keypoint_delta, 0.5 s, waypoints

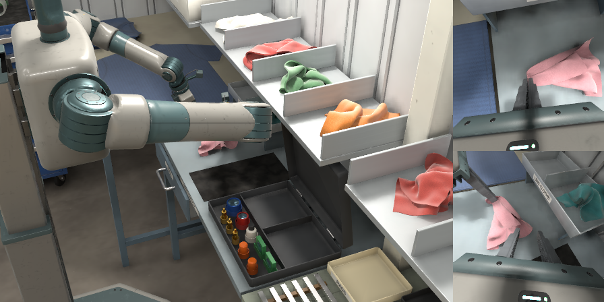R -2 1123 1669, 10 74 66, 99 0 -15, 48. L -133 1167 1838, 32 94 12, 35 0 -94, 3. Base. Camera 1191, -1 58 82, 100 2 0

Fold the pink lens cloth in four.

R504503510503501499491501503 L500500500498500504502500496 B500500500
